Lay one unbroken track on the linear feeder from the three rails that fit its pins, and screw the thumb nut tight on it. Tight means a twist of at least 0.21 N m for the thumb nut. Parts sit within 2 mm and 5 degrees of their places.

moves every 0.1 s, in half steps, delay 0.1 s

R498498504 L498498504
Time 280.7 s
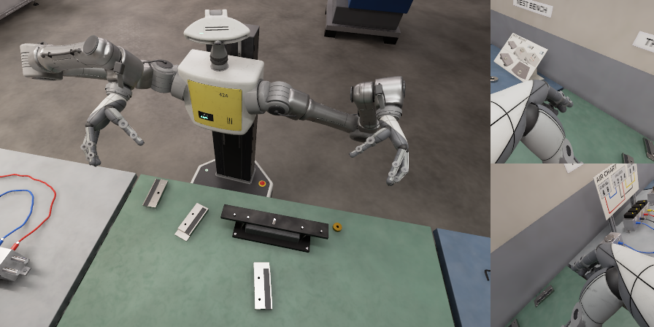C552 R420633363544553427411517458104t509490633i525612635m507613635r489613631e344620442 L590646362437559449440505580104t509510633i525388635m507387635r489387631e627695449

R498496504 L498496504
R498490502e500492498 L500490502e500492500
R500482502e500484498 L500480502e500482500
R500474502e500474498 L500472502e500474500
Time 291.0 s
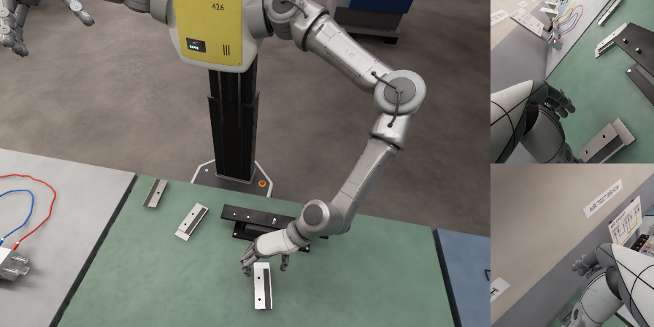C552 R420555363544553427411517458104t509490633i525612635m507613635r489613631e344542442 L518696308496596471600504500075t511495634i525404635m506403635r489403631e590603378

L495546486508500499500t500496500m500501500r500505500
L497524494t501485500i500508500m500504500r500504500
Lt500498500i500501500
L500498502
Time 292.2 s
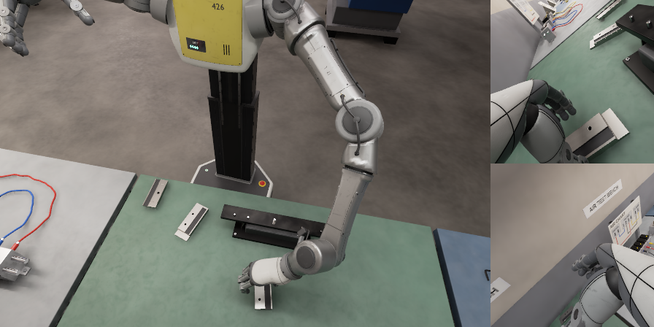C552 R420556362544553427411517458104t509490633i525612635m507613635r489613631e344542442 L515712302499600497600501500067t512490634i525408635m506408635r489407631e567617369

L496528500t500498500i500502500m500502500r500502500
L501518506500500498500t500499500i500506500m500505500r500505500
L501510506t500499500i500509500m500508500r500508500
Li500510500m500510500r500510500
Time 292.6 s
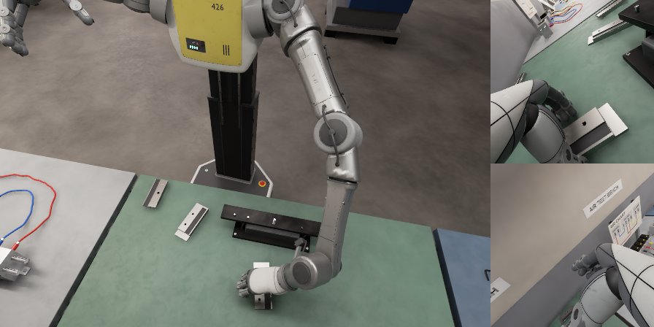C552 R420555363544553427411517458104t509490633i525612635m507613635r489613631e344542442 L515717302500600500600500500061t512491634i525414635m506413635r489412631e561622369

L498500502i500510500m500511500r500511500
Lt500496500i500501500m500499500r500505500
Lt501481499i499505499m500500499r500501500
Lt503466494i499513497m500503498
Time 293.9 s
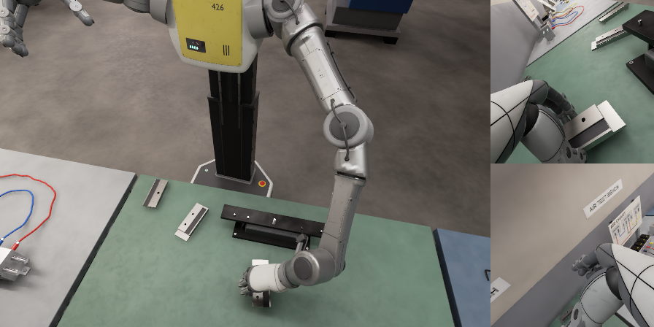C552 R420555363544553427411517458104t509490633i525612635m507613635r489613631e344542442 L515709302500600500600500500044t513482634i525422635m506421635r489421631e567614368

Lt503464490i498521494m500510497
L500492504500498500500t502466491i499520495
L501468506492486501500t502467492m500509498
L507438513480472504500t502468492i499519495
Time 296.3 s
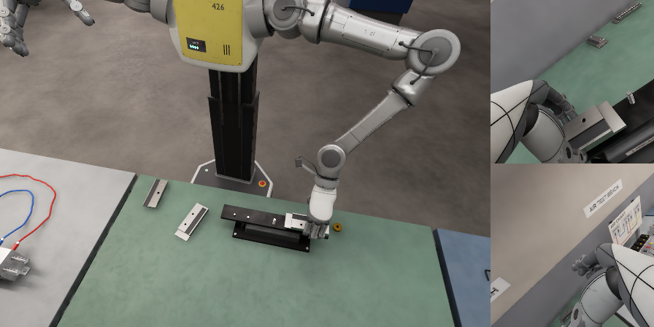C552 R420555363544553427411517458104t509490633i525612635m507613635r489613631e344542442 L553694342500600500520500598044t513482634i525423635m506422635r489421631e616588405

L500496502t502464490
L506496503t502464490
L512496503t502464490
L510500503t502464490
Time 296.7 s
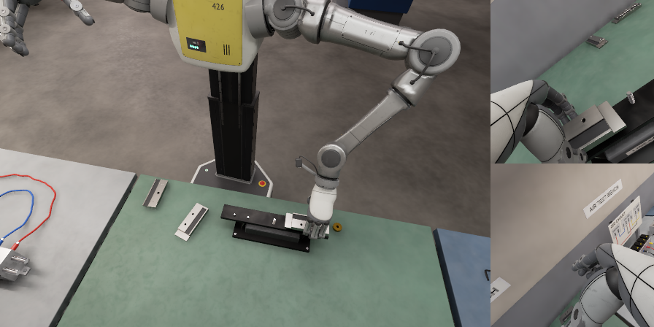C552 R420555363544553427411517458104t509490633i525612635m507613635r489613631e344542442 L554694342500600500520500598044t513482634i525423635m506422635r489421631e617588406

L504504504t502464490
L500504504500500502500t502464490
L498504502t502464490
L498506502t502464490
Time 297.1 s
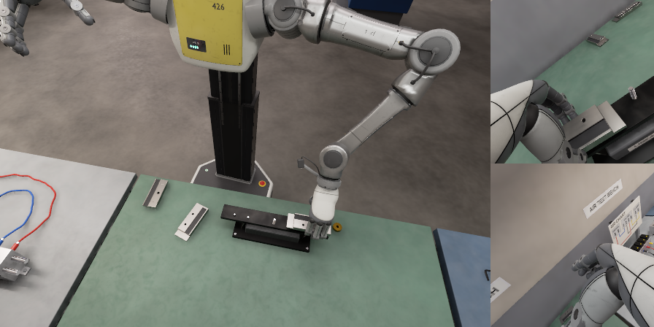C552 R420555363544553427411517458104t509490633i525612635m507613635r489613631e344542442 L555695342499600500520500598044t513482634i525423635m506422635r489421631e617589406

L498508504t502464490
L500510504t502464490
L500510502t502463490
Lt502463489
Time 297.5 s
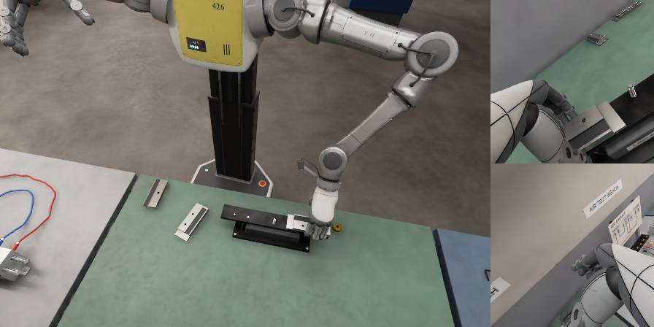C552 R420555363544553427411517458104t509490633i525612635m507613635r489613631e344542442 L555697342499600500520500598044t513482634i525423635m506422635r489422631e617591406

Lt502463489
Lt502463489
Lt502463489
L498498502t501472494i499516496m500508498r500504499
Lt500490499i500505499m500503499r500501500
Lt500501500i500499500m500499500r500499500
L500496502
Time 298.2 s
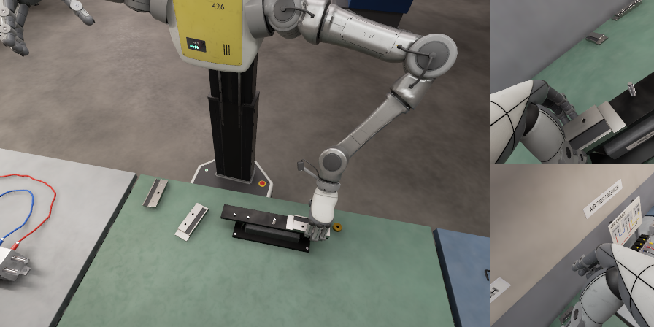C552 R420555363544553427411517458104t509490633i525612635m507613635r489613631e344542442 L555698342499600500520500598047t513484634i525422635m506421635r489421631e617591406

Li500499500m500499500r500499500
Lt500499500i500499500m500499500r500499500
Lt500502500i500497500m500497500r500497500
Lt499504499i500493500m500494500r500493500
Lt499506499i500491500m500491500r500490500
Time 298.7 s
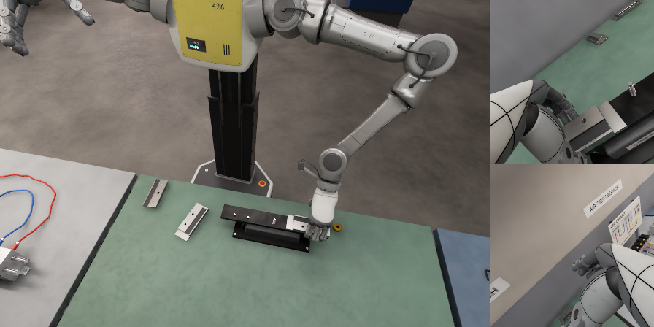C552 R420555363544553427411517458104t509490633i525612635m507613635r489613631e344542442 L555698342499600500520500598054t512487634i525417635m506417635r489417631e617591406

Lt500503500i500493500
L498498504t500500501i500496500
hold
L498484504t500498500
L498464502
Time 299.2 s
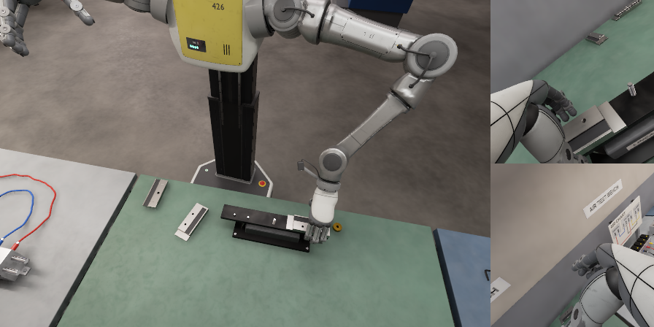C552 R420555363544553427411517458104t509490633i525612635m507613635r489613631e344542442 L555698342499600500520500598063t512489634i525410635m506410635r489409631e617590406

L483448509492510497500
L462442519482524496500m500499500
L437444527472534496500t500502500i500498500m500497500r500498500
L421450531464540493500
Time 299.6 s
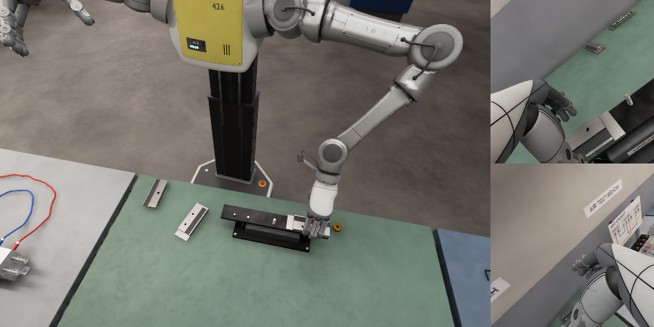C552 R420555363544553427411517458104t509490633i525612635m507613635r489613631e344542442 L550687343500600492531508595062t512488634i525410635m506410635r489409631e618586409

L407454532466546493500e495516488
L399456534474548494500e486512475
L391460531487550493500
L389466531495552494500
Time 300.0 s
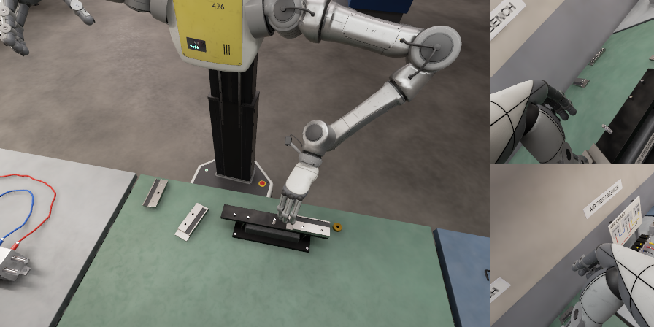C552 R420555363544553427411517458104t509490633i525612635m507613635r489613631e344542442 L532678349499596471559524577066t512490634i525408635m506408635r489408631e616588405

L387470531498552496500
L387474531500552496500
L387482528501552494500e448502429
L385488528499554494500e436502422
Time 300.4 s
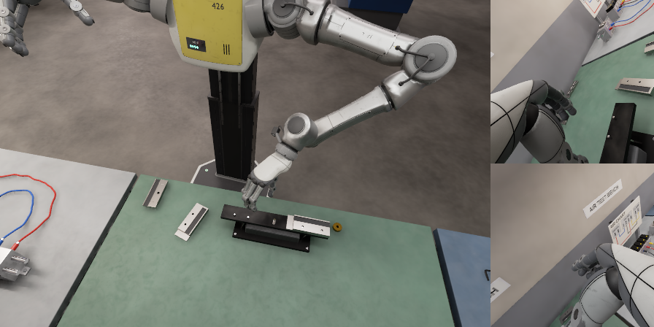C552 R420555363544553427411517458104t509490633i525612635m507613635r489613631e344542442 L509673354493596472584521550066t512490634i525408635m506408635r489408631e608590394

L385498526496554496500e427502419
L386508522496552496500
L390524519497552494500
L394538515495554494500
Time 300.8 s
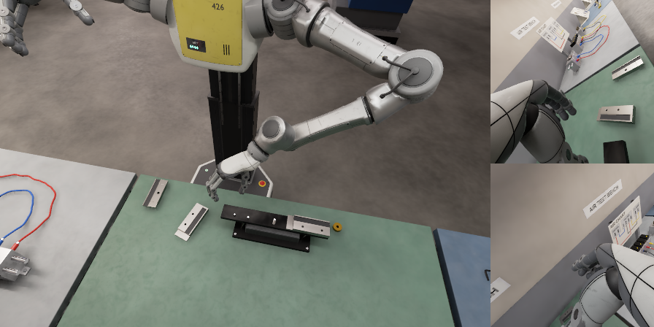C552 R420555363544553427411517458104t509490633i525612635m507613635r489613631e344542442 L485674359487595473597518515066t512490634i525408635m506408635r489408631e591591377

L403556510495554494500
L415572505493552493500
L434580498497550490500
L452580494503546486500
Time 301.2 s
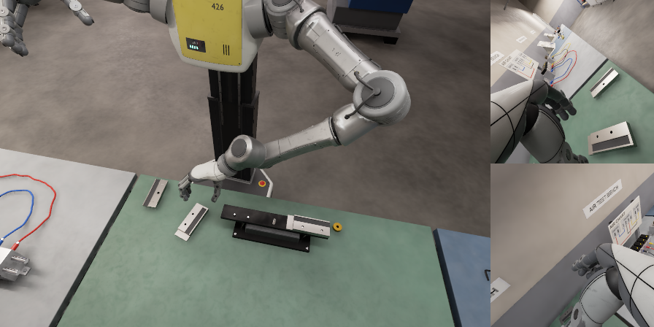C552 R420555363544553427411517458104t509490633i525612635m507613635r489613631e344542442 L466687360482595475597512477066t512490634i525408635m506408635r489408631e569596365

L469570489505538484500
L483560490503530486500
L493538493503520492500
L498516500500508496500
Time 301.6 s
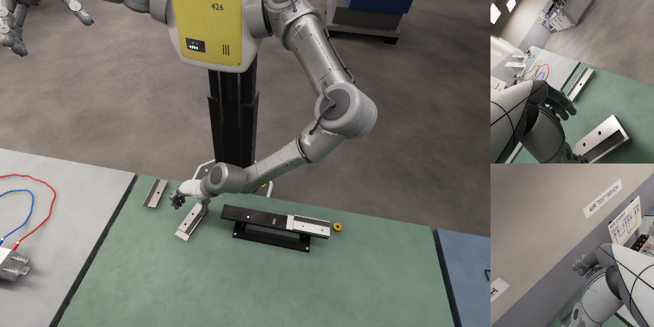C552 R420556363544553427411517458104t509490633i525612635m507613635r489613631e344542442 L460701358486597482588504453066t512490634i525408635m506408635r489408631e553596360

hold
hold
L502498500500500500500
hold
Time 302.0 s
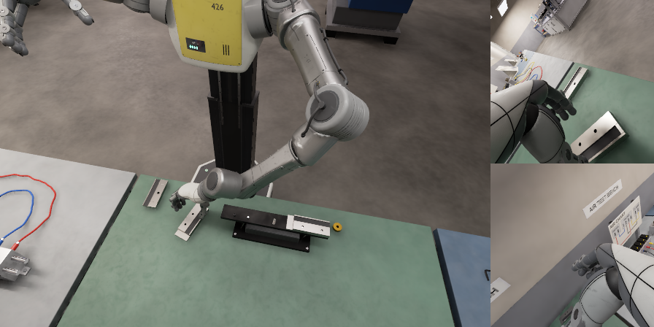C552 R420555363544553427411517458104t509490633i525612635m507613635r489613631e344542442 L460702358486597482587503451066t512490634i525408635m506408635r489408631e552596360

L498504500504500498500
L493522493513500491500
L489540489519500484500
L487550487524500480500
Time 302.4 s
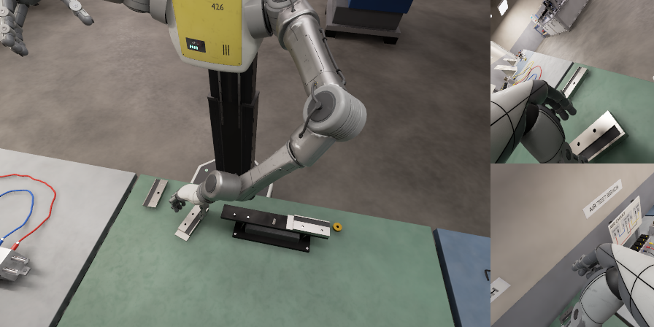C552 R420555363544553427411517458104t509490633i525612635m507613635r489613631e344542442 L459705357490599488587503451066t512490634i525408635m506408635r489408631e544596358

L489546489522498482500
L495538494513498489500
L500528500t500497500i500503500m500502500r500502500
L504518502t501494500i500506500m500506500r500506500
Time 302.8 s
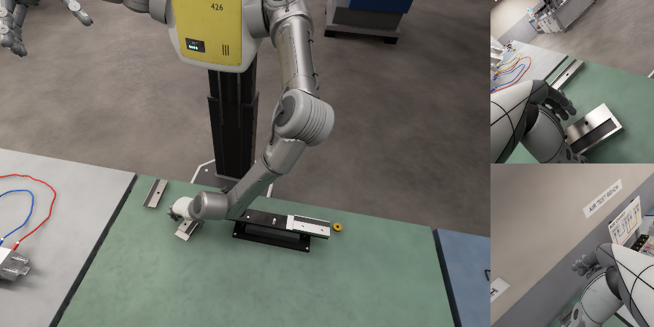C552 R419556363544553427411517458104t509490633i525612635m507613635r489613631e344542442 L457715356500600501588500452066t512490634i525408635m506408635r489408631e532600358

L504510504t501491500i500509500m500509500r500509500
Lt502490500i500510500m500510500r500510500
Lt502490500i500511500m500510500r500510500
Lt500503500i500505500m500504500r500505500
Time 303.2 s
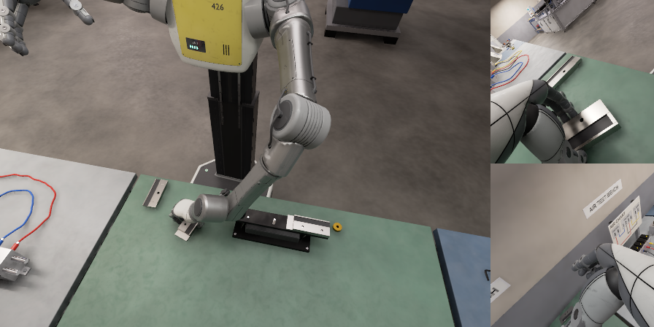C552 R420555363544553427411517458104t509490633i525612635m507613635r489613631e344542442 L458717356500600500588500452047t513482634i525418635m506418635r489418631e532601358

Lt500490498i499505499m500501499r500502500
Lt502471493i499512497m500504498r500504499
Lt505456486i498520494m500509497r500506499
Lt504457486i498523494m500511497
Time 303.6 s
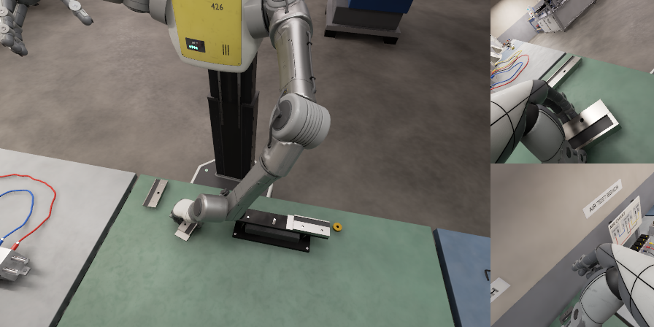C552 R420555363544553427411517458104t509490633i525612635m507613635r489613631e344542442 L457717356500600500588500452045t514480634i525420635m506419635r489420632e532601358

Lt505457485i498525493m500514497r500507498
Lt505457485
Lt505457485i498525493
L504498500t504457485m499513496
Lt504459486i498524494m499512497r500506499
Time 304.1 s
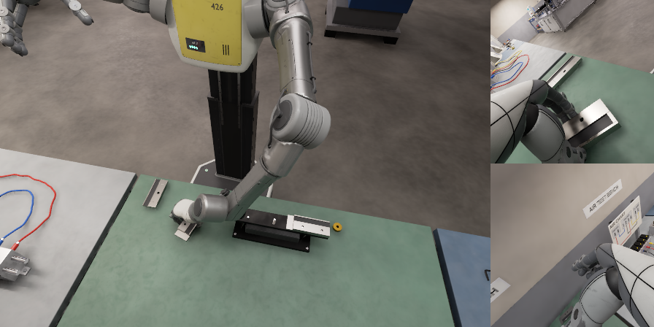C552 R420555363544553427411517458104t509490633i525612635m507613635r489613631e344542442 L458717356500600500588500452044t514480634i525420635m507420635r489420631e533601358

Lt504460487i498523494
Lt504461487i498522494
L502500502t504461488m500511497
L502498502t504462488
L502474502t503462489i498521495
L502442502t503463489
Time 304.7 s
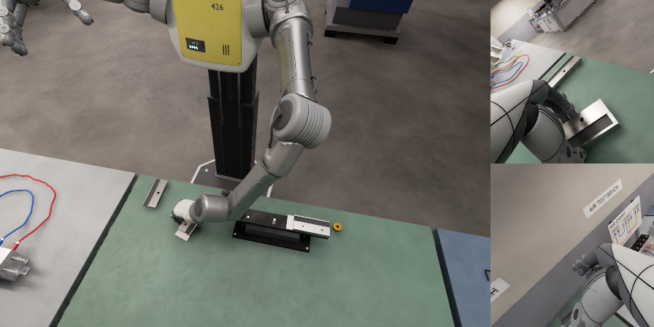C552 R420556363544553427411517458104t509490633i525612635m507613635r489613631e344542442 L458716356500600500588500452044t514480634i525420635m507420635r489420631e533600358

L502440502t503463489
L502468504t503463489
L502492504t503463489r500505499
Lt503463489
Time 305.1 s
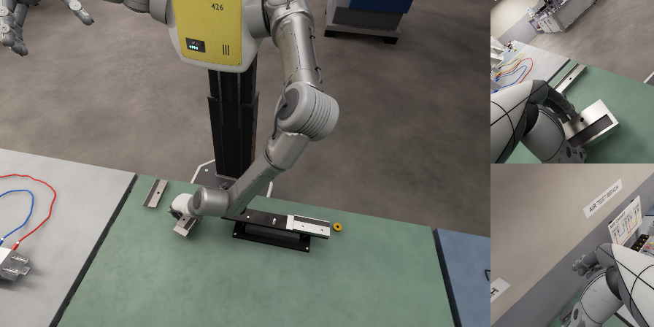C552 R420555363544553427411517458104t509490633i525612635m507613635r489613631e344542442 L458708356500600500588500452044t514480634i525420635m507420635r489420631e534593357

Lt503463489
Lt503463489
L502488502500496502500t503463489
L504466504494484505500t503463489
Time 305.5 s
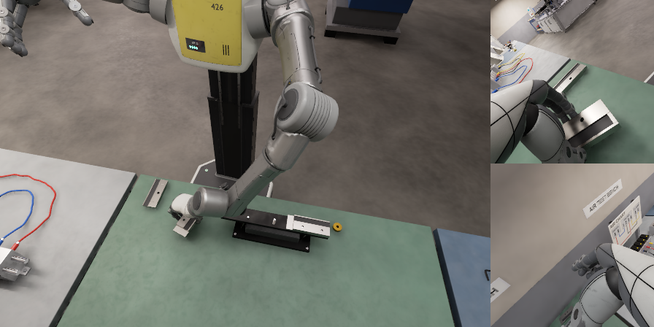C552 R420556363544553427411517458104t509490633i525612635m507613635r489613631e344542442 L458708356500600500588500453044t514480634i525420635m507420635r489419631e535593357

L506444504487470511500t503464489
L507430507483460517500t503464489
L511422507482456523500t503463489
L517412508480450528500t503463489
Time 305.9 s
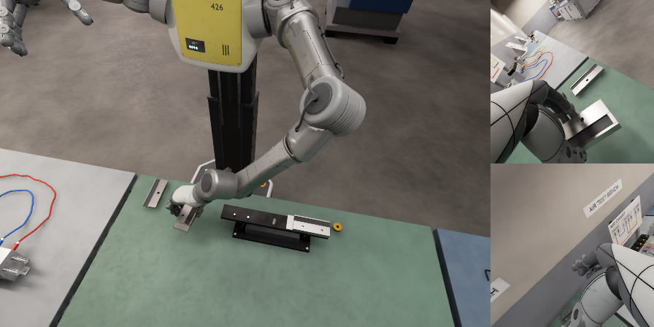C552 R420555363544553427411517458104t509490633i525612635m507613635r489613631e344542442 L458695356491599488597506477044t514480634i525420635m507420635r489420631e554592360

L526404506481446531500t503463489e636554552
L534398503490442525500t503464489
L540398499498440520500t503464489
L552406498505440516500t503464489i498520495
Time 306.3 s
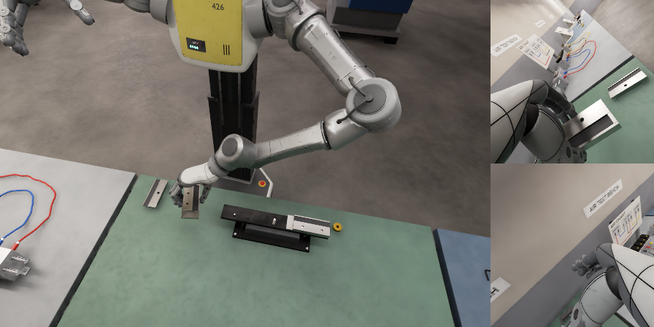C552 R420555363544553427411517458104t509490633i525612635m507613635r489613631e344542442 L465675355482595475596522515044t514480634i525420635m507420635r489420631e578597369

L566420500507442513500t503463489
L584446499507442511500t503463489e570492546
L597478498507442509500t503463489e568504550
L599516496507442509500t503463489e556524549
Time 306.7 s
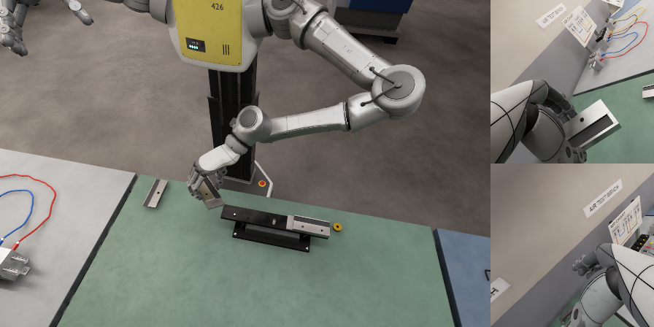C552 R420555363544553427411517458104t509490633i525612635m507613635r489613631e344542442 L481663355485595473580528554044t514480634i525420635m507420635r489420631e593596379

L591548498509442507500t503464489e539540539
L575570496518444504500t503464489e516544523
L557580495526448498500t503463489e496540506
L537578495531452495500t503463489i498521495e479536490
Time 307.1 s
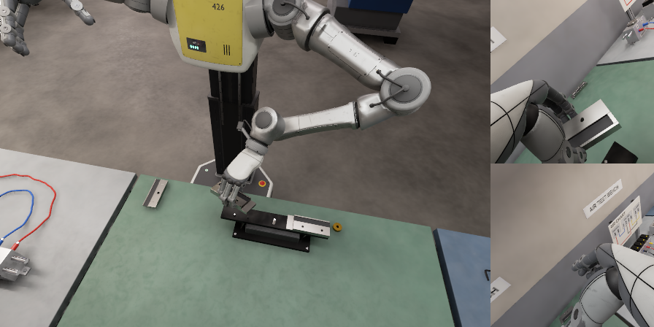C552 R420555363544553427411517458104t509490633i525612635m507613635r489613631e344542442 L497676354492598480552521583044t514480634i525420635m507420635r489420631e598603385

L522572498529458494500t503463489e467532481
L514564499525464494500t503463489
L508554501519470494500t503464489
L504542500512478495500t503464489
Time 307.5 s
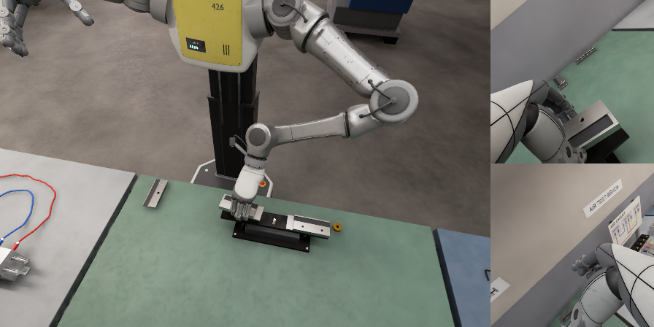C552 R420556363544553427411517458104t509490633i525612635m507613635r489613631e344542442 L501690353498600497528503596044t514480634i525420636m507420635r489420631e593610382

L500530502506484497500t503464489i499520495
L500514502t503464489
L500502502t503464489
Lt503464489
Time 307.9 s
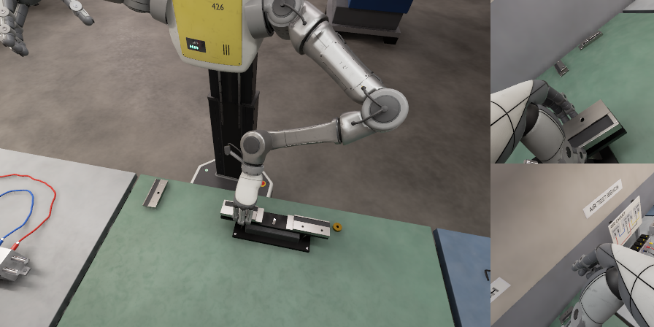C552 R420555363544553427411517458104t509490633i525612635m507613635r489613631e344542442 L501694353500600500521500598044t514480634i525420636m507420635r489419631e591613381

Lt503464490
Lt503464490
Lt503464490
L498496502t503465490
Lt503465490m499510497
Lt503465490
Lt503464489
Lt503464489
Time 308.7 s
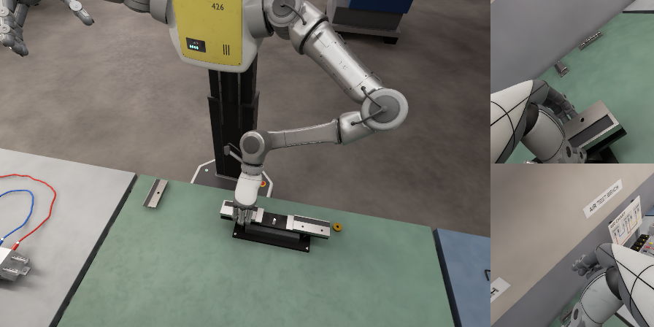C552 R420555363544553427411517458104t509490633i525612635m507613635r489613631e344542442 L501694353500600500521500598044t514480634i525420636m506420635r489420631e590613381

Lt503464489m500511497
L500498504500498502500t503464489
L499502506t503464489
L499506506500500502500t503464489
L500508504t503464489
L500508504t503464489
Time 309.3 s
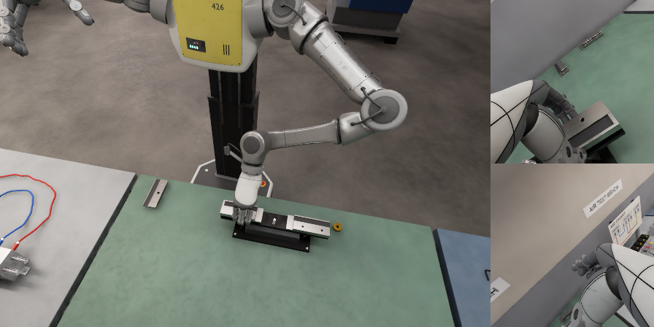C552 R420555363544553427411517458104t509490633i525612635m507613635r489613631e344542442 L501695354499600500521500598044t514480634i525420636m507420635r489420631e591614382

L500508504t503464489
L500508502t503464489
L498508502t503464489
L498506502t503464489
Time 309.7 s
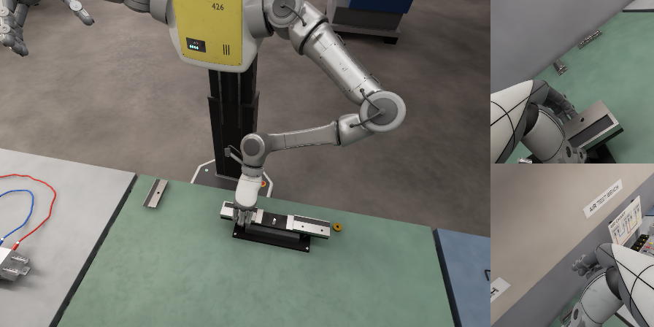C552 R420555363544553427411517458104t509490633i525612635m507613635r489613631e344542442 L501697354499600500521500598044t514480634i525420636m507420635r489420631e590616382

Lt503464489
Lt503464489
Lt503464489
Lt502467490i498518495m500510497
Lt501485497i499508498m500504499r500502500
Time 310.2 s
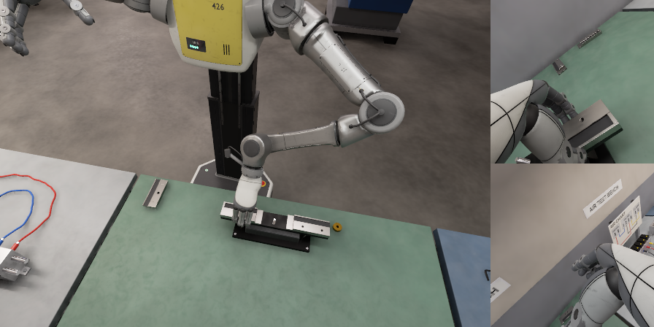C552 R420555363544553427411517458104t509490633i525612635m507613635r489613631e344542442 L501698354499600500521500598045t513481634i525420635m507420635r489420631e590616382

Lt500500501i501500500m500500501r500499500
Lt500501500i500499500m500499500
L500498504i500499500m500499500r500499500
Li500499500m500499499r500499500
Lt500501500i500498500m500498500r500498500
Lt499505500i500495500m500495500r500495500
Lt499507500i500492500m500492500r500492500
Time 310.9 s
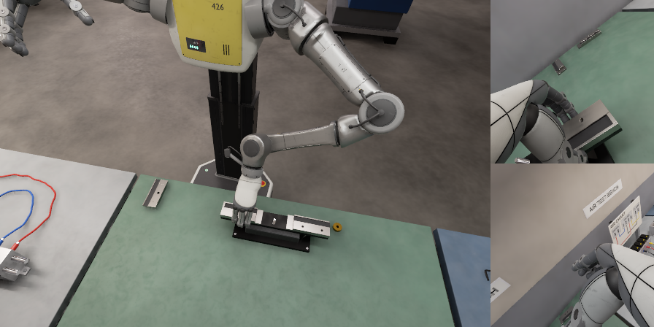C552 R420555363544553427411517458104t509490633i525612635m507613635r489613631e344542442 L501698354499600500521500598053t513485634i525416635m507416635r489416631e590616382

Lm500493500r500493500
Lt500502500m500497500
hold
L500484502t500499500
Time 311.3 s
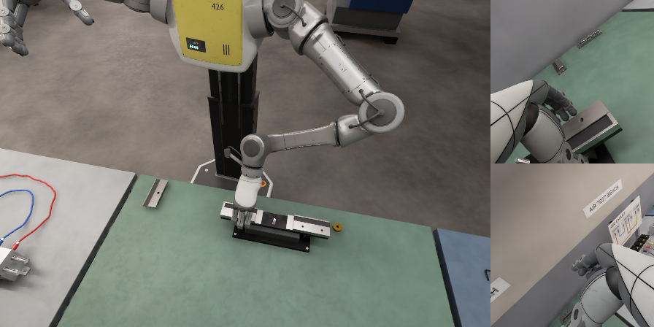C552 R420555363544553427411517458104t509490633i525612635m507613635r489613631e344542442 L501698354499600500521500598064t512489634i525410635m507410635r489409631e590616382

L500464502e501476492
L489446507494512503500e506468495
L475438516483526507500t500501500i499499500m500499500r500499500e512472499
L453444528473538508500t500502500i499498500m500498500r500498500
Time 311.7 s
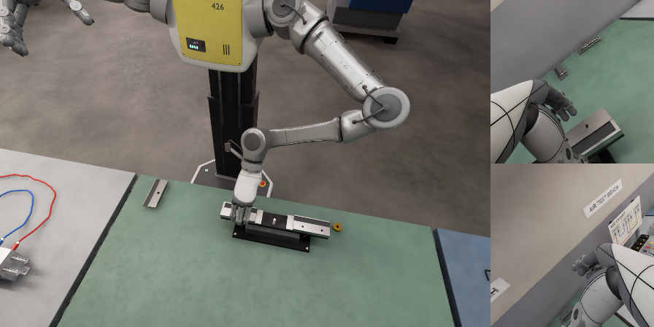C552 R420555363544553427411517458104t509490633i525612635m507613635r489613631e344542442 L498689355496600495529506596063t512489634i525410635m507410635r489409631e592611382

L434458539467544509500
L414476549469550507500i500499500
L401490552473554506500e454534480
L393500551482556502500e440524469
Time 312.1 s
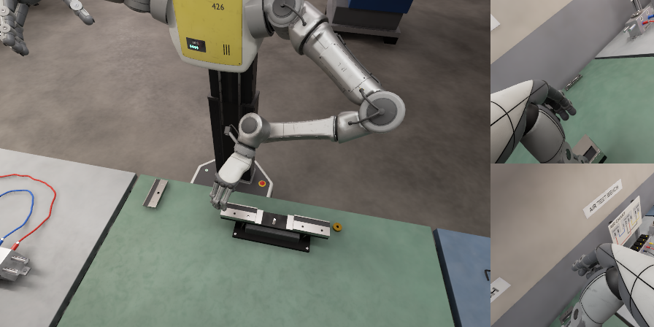C552 R420555363544553427411517458104t509490633i525612635m507613635r489613631e344542442 L482682362487596477558526577066t512490634i525408635m507408635r489407631e587617380

L391508549488556499500e433514462
L391512549492556495500e425510459
L394516547494558496500e419500457
L394522547494558496500e413498458
